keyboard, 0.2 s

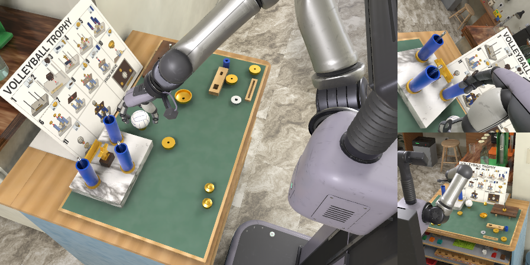R -147 662 492, 0 100 0, -100 0 10, 57, tips 12 4 105, 20 73 106, 6 74 105, -8 34 55. Base. Camera 866, 0 83 56, 100 1 0

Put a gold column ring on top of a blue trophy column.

> d16 f17 w13 e7
